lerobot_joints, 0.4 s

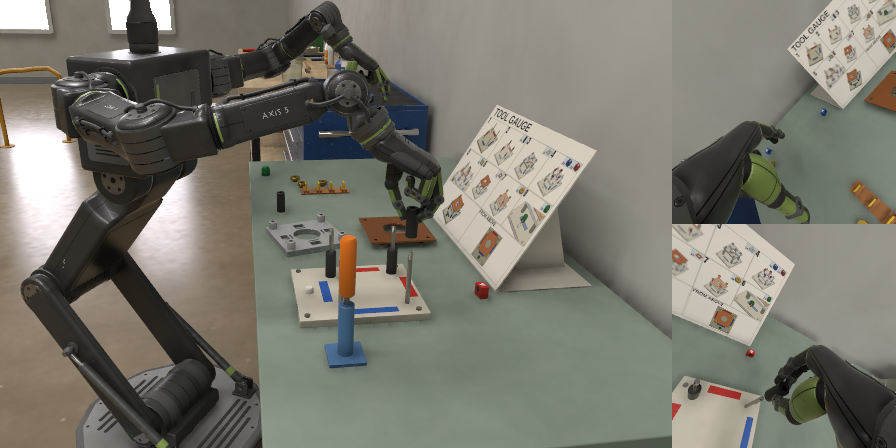R joints 89 32 -72 63 73 -66 14, 681 -206 181, 3 3 -100, 96 26 4, 11, tips 15 32 124, 23 59 125, 6 58 125, -10 42 56, -22 41 51. L joints 97 90 -66 122 80 -90 45, 385 412 248, 0 0 -100, -96 -26 0, 96, tips 15 12 123, 24 -105 124, 6 -106 125, -10 -40 66, -21 -39 60. Torso joints 394. Base. Camera 879 -1080 517, -33 87 -37, 93 36 2
{"right_j1.pos": 88.7, "right_j2.pos": 32.5, "right_j3.pos": -72.1, "right_j4.pos": 62.5, "right_j5.pos": 72.8, "right_j6.pos": -66.2, "right_j7.pos": 14.5, "right_grip.pos": 12, "right_thumb_x.pos": 14.5, "right_thumb_y.pos": 32.3, "right_thumb_z.pos": 123.7, "right_index_x.pos": 23.4, "right_index_y.pos": 59.3, "right_index_z.pos": 125.3, "right_middle_x.pos": 6.1, "right_middle_y.pos": 57.7, "right_middle_z.pos": 124.8, "right_ring_x.pos": -10.1, "right_ring_y.pos": 42.4, "right_ring_z.pos": 56.3, "right_little_x.pos": -21.6, "right_little_y.pos": 41.4, "right_little_z.pos": 51.0, "left_j1.pos": 97.2, "left_j2.pos": 90.4, "left_j3.pos": -66.5, "left_j4.pos": 122.2, "left_j5.pos": 79.7, "left_j6.pos": -90.1, "left_j7.pos": 44.7, "left_grip.pos": 100, "left_thumb_x.pos": 15.0, "left_thumb_y.pos": 12.3, "left_thumb_z.pos": 123.0, "left_index_x.pos": 23.9, "left_index_y.pos": -105.4, "left_index_z.pos": 124.4, "left_middle_x.pos": 6.0, "left_middle_y.pos": -106.1, "left_middle_z.pos": 125.3, "left_ring_x.pos": -9.9, "left_ring_y.pos": -40.1, "left_ring_z.pos": 66.2, "left_little_x.pos": -21.5, "left_little_y.pos": -38.8, "left_little_z.pos": 60.0, "t1.pos": 393.8, "forward.pos": 0.0, "left.pos": 0.0, "turn_left.pos": 0.0}

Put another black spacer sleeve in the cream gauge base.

{"right_j1.pos": 84.9, "right_j2.pos": 33.1, "right_j3.pos": -72.4, "right_j4.pos": 63.6, "right_j5.pos": 71.1, "right_j6.pos": -63.0, "right_j7.pos": 15.1, "right_grip.pos": 0, "right_thumb_x.pos": 15.8, "right_thumb_y.pos": 47.6, "right_thumb_z.pos": 118.8, "right_index_x.pos": 21.9, "right_index_y.pos": 50.8, "right_index_z.pos": 122.3, "right_middle_x.pos": 5.5, "right_middle_y.pos": 50.6, "right_middle_z.pos": 122.2, "right_ring_x.pos": -10.2, "right_ring_y.pos": 42.6, "right_ring_z.pos": 55.9, "right_little_x.pos": -20.9, "right_little_y.pos": 40.6, "right_little_z.pos": 51.8, "left_j1.pos": 97.2, "left_j2.pos": 90.3, "left_j3.pos": -66.5, "left_j4.pos": 122.2, "left_j5.pos": 79.6, "left_j6.pos": -90.1, "left_j7.pos": 44.7, "left_grip.pos": 100, "left_thumb_x.pos": 15.0, "left_thumb_y.pos": 12.0, "left_thumb_z.pos": 123.1, "left_index_x.pos": 23.1, "left_index_y.pos": -105.6, "left_index_z.pos": 124.3, "left_middle_x.pos": 6.0, "left_middle_y.pos": -106.2, "left_middle_z.pos": 125.3, "left_ring_x.pos": -10.0, "left_ring_y.pos": -40.2, "left_ring_z.pos": 66.1, "left_little_x.pos": -21.3, "left_little_y.pos": -38.9, "left_little_z.pos": 60.0, "t1.pos": 393.8, "forward.pos": -0.1, "left.pos": 0.2, "turn_left.pos": 0.0}
